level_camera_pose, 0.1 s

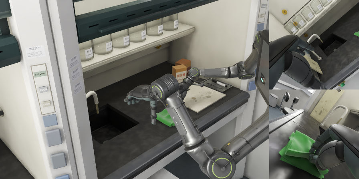R 211 1067 1723, -29 93 -25, -71 -38 -59, 1, tips 18 49 145, 25 66 148, 5 69 148, -15 66 145, -33 68 130. L 7 690 1095, -14 97 20, 50 25 -83, 114, tips 18 13 147, 25 -124 148, 5 -125 149, -15 -125 145, -33 -123 122. Camera 1117, -2 47 88, 100 5 0
R553767681471593475429462441001t500500500i500500500m500500500r500500500l500500500 L502673524486597520550525417114t500500500i500500500m500500500r500500500l500500500

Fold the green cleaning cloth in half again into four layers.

R553771682471593476429462440000t500502499i500498499
